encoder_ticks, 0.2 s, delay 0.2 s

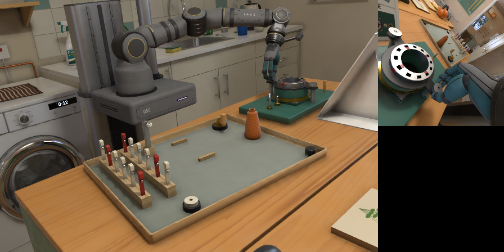R joints -82 75 -66 45 31 102 119, 375 377 959, 1 1 -100, 19 -98 -1, 21, tips 10 22 104, 18 55 105, 2 55 106. Torso joints 589. Base. Camera 1102 -630 1264, -72 59 -36, 66 75 -9
1118,2907,1298,2560,2399,3211,3399,21,10,22,104,18,55,105,2,55,106,589,0,0,2048

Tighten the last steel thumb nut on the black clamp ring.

1132,2914,1302,2534,2404,3234,3418,33,11,15,104,18,62,105,2,63,105,589,0,0,2048
